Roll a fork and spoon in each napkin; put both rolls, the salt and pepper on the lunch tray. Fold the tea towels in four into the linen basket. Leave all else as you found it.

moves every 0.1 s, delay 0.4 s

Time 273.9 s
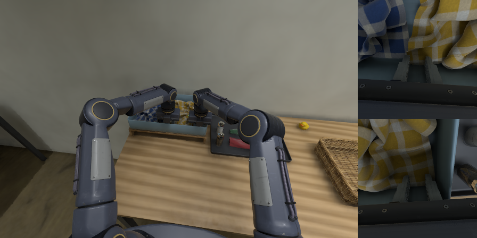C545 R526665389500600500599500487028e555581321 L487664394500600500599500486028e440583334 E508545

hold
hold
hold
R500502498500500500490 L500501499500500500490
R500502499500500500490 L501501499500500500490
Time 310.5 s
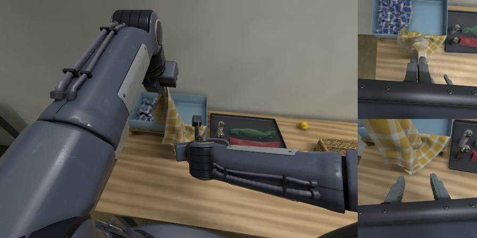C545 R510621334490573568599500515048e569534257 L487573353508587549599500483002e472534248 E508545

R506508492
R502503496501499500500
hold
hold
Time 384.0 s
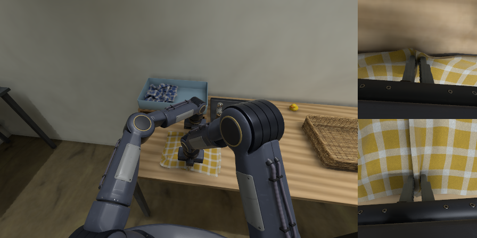C545 R514680350503599514599499485010e534557302 L521680393500600500599500485002e465604341 E508545

hold
R500502498 L500501499
R500496498 L500495498e498502501
R499489498 L500488499
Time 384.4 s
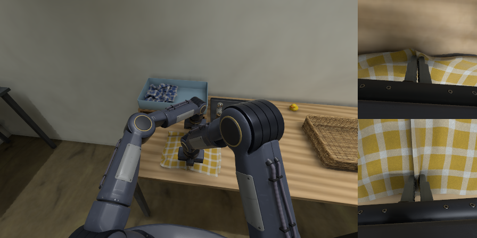C545 R514680350503599514599499485008e534557302 L521680393499600500599501485002e466604341 E508545

R499485498 L500483499
R499483498 L501482499
R500483498 L501482500
R500484498 L500482500
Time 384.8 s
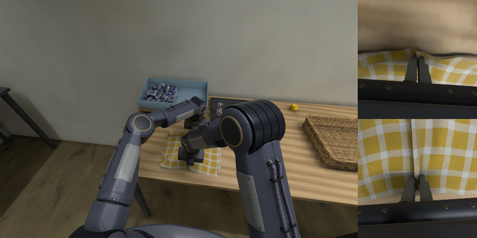C545 R514678349503599514599499485008e535556300 L521678393499600500599501485002e465603340 E508545

R500484498 L500482500
R500483498 L500482500
R500482499 L500482500
R500484499 L500484500
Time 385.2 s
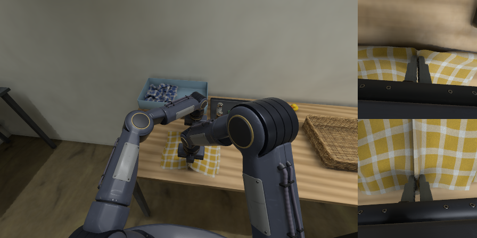C545 R513671349503599514599499485008e537552297 L521671393499600500599501485002e465600340 E508545

R499490498 L500489500
hold
hold
hold
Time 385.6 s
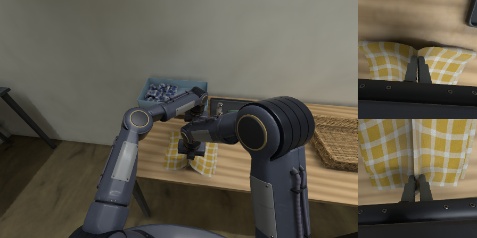C545 R514664349503599514599499485008e539549294 L521665393499600500599501485002e465596339 E508545

hold
R500489498 L500488500
R500478498 L500477500
R500473498 L500472499
R500473498 L500472499
R499473498 L500473500
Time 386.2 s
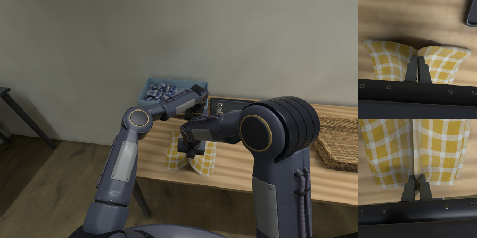C545 R513663349503599514599499485008e540549293 L521664393499600500599501485002e465596339 E508545

R499474498 L500473500
R500474498 L500473500e504494498
R500474498 L500473499e505495498
R499474499 L499473500
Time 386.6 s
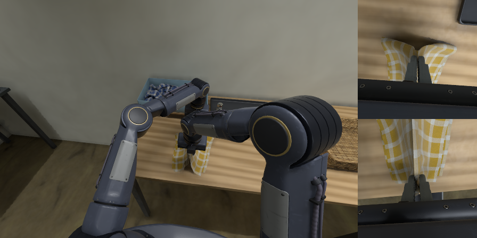C545 R514652349503599514599499485008e544544287 L521652392499600500599501485002e466590337 E508545

R500474498 L499472499
R500473498 L500471499
R499474498 L500473499
R500474499 L500473500500500500500
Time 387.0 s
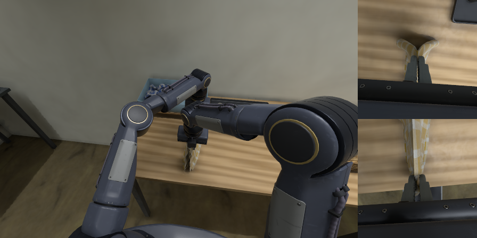C545 R513643349503599514599500485008e546542284 L521643392499600500599501485002e467588336 E508545

R500474499 L499472500
R500473499 L500472499
R500473498 L500473499
R500475498 L500476499
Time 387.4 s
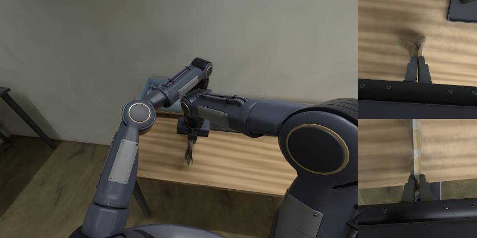C545 R513630349503599514599500485008e549539279 L521630392500600500599500485002e471583333 E508545

R500485498 L499485498
hold
hold
hold
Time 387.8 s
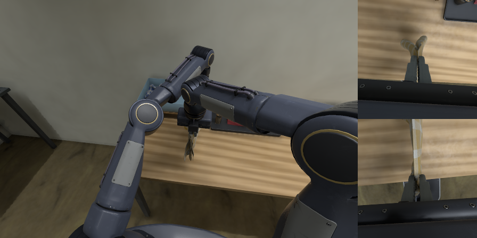C545 R514620349503599514599499485008e551538276 L521620392500600499599500485002e477582331 E508545

hold
L500499499
hold
hold
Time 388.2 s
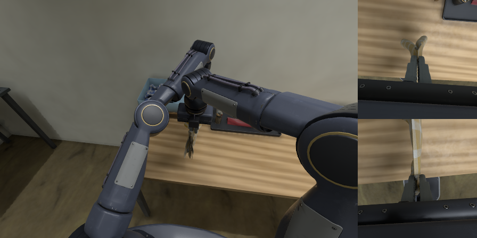C545 R514616349503599514599499485008e551538275 L521617392500600499599500485002e480581330 E508545

hold
hold
hold
hold
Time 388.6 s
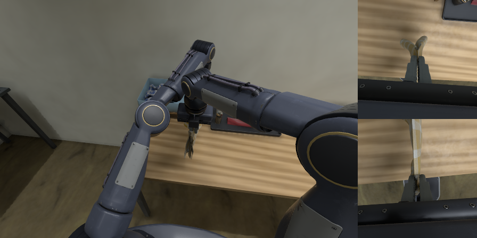C545 R514616349503599514599499485008e551538275 L521617392500600499599500485002e480581330 E508545

hold
B500498500
B500493500
B501486500
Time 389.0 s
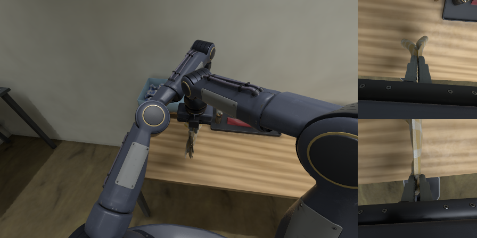C545 R514616349503599514599499485008e551538275 L521617392499600499599500485002e480581330 E508545

B502480500
B503474500
B503468500
B503462500
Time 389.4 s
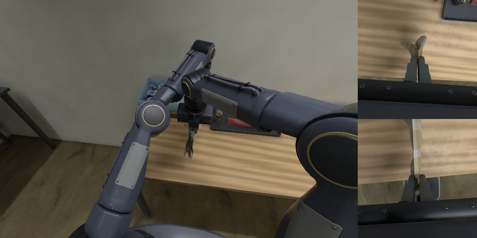C545 R514616349503599514599499485008e552538275 L521617392500600499599500485002e481581330 E508545

B503457500
R501499498 B504452500
B505447500
B505442500
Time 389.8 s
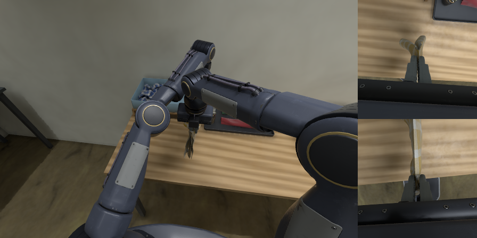C545 R514616349503599514599499485008e553538275 L521617392500600499599500485002e483581330 E508545

B505440500
B505436500
B506432500
B506431500
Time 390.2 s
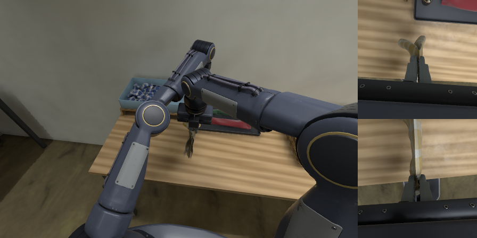C545 R514616349503599514599499485008e554538275 L521617392500600499599500485002e484581330 E508545

B506429500
B506426500
B506427500
B506427500
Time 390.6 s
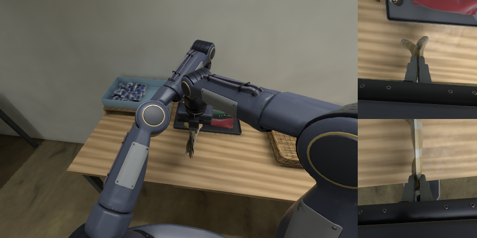C545 R514616349503599514599499485008e554538275 L521617392499600499599500485002e484581330 E508545

B506425500
B506427500
B506427500
B506430500
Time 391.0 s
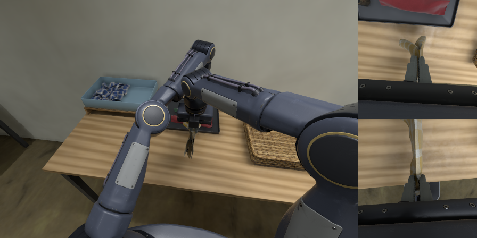C545 R514616349503599514599499485008e555538275 L521617392499600499599501485002e484581330 E508545

B506432500
B506435500
B505437500
B504443499
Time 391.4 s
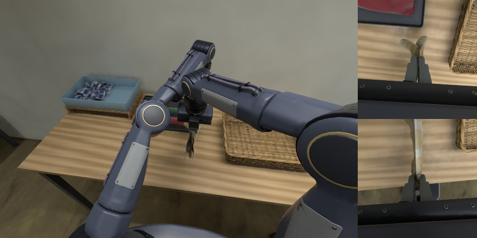C545 R514616349503599514599499485008e554538275 L521617392499600499599501485002e484581330 E508545

B504447500
B505450500
B504455500
B503462500
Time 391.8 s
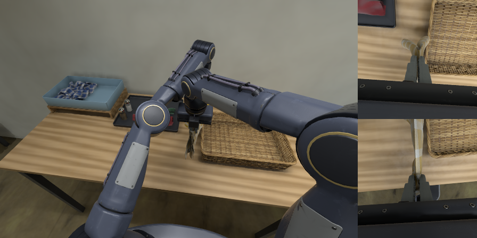C545 R513616349502599514599500485008e553538275 L521617392499600499599501485002e482581330 E508545

B503467500
B503472500
B502479500
B501484500
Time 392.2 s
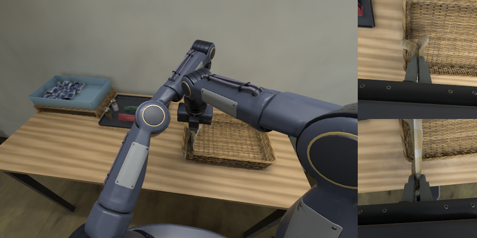C545 R513616349502599514599500485008e550538275 L521617392499600499599501485002e479581330 E508545

B500491500
hold
hold
hold
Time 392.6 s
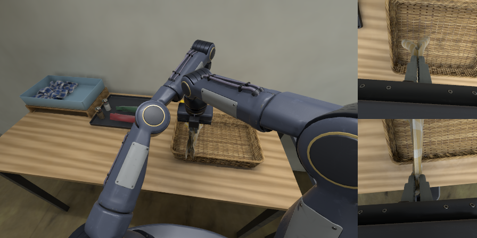C545 R513616349502599514599500485008e550538275 L521617392499600499599501485002e480581330 E508545

hold
hold
hold
L499499498
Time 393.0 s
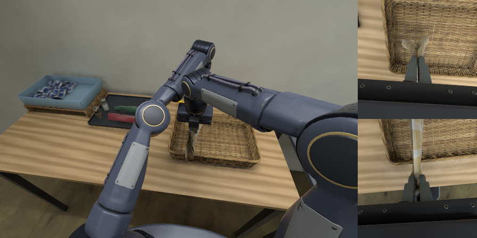C545 R514616349503599514599499485008e551538275 L521617392499600499599500485002e480581330 E508545

hold
hold
hold
hold
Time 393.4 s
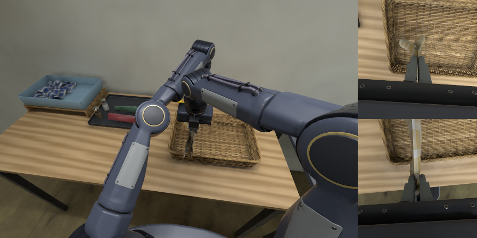C545 R514616349503599514599499485008e551538275 L521617392499600499599501485002e480581330 E508545

hold
hold
hold
hold
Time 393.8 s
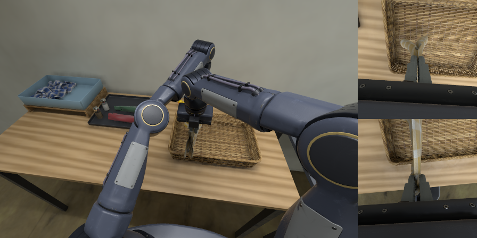C545 R514616349503599514599499485008e551538275 L521617392500600500599500485002e480581330 E508545

hold
hold
hold
hold
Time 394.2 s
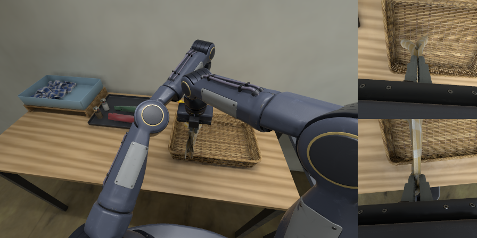C545 R514616349503599514599499485008e551538275 L521617392500600500599500485002e480581330 E508545

hold
hold
B506494500
B516485500
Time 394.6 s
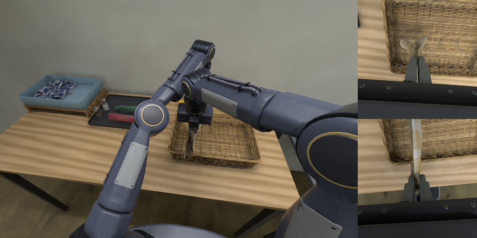C545 R514616349503599514599499485008e551538275 L521617392499600500599500485002e480581330 E508545

B526474501
B534466501
B538462501
B538463501
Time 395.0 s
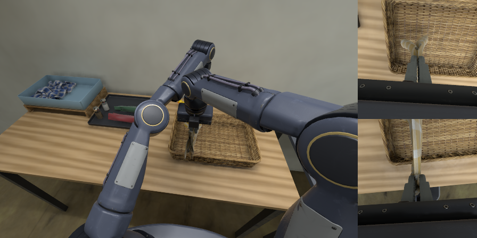C545 R514616349503599514599499485008e553538278 L521616393500600500599500485002e482581332 E508545

B532469501
B523478501
B512488500
R496498497
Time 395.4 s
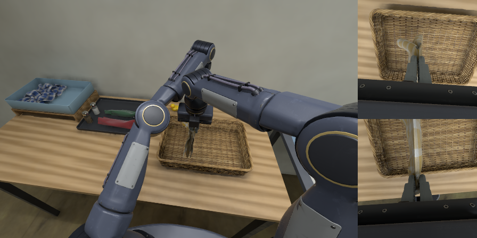C545 R514616349503599514599499485008e553538277 L521617392499600500599501485002e482581332 E508545

hold
hold
hold
hold
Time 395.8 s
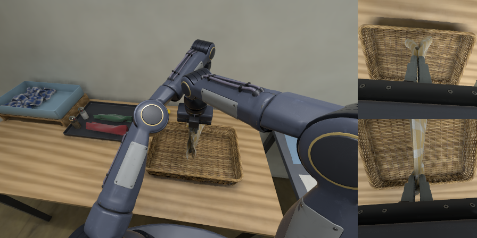C545 R513616348502599514599500485008e550537274 L521617392499600499599501485002e478581329 E508545

hold
hold
hold
hold
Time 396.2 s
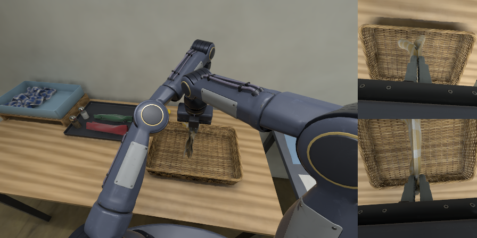C545 R514616349503599514599499485008e551538275 L521617392500600500599500485002e480581330 E508545

hold
hold
hold
hold
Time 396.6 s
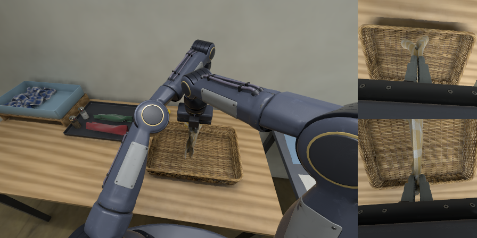C545 R514616349503599514599499485008e551538275 L521617392500600500599500485002e480581330 E508545

hold
hold
hold
hold
